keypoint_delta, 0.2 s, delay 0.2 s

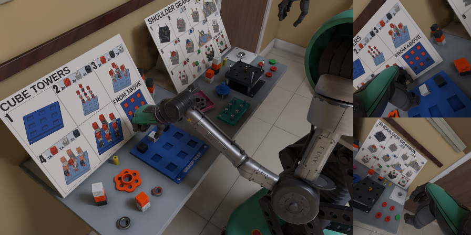R 415 485 987, -7 100 7, -74 -10 66, 40, tips 15 19 124, 21 74 125, 4 74 125, -12 75 122, -27 77 109. L -78 657 591, -7 100 4, 82 9 -56, 24, tips 16 -20 124, 15 -75 125, 6 -43 72, -10 -41 63, -22 -40 56. Camera 1519, 1 71 70, 100 -1 0

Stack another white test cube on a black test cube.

R500500500504501498497500503t500500500i500500500m500500500r500500500l500500500 L558484589501501497495499504t500500500i500501500m500500502r500500503l501501503
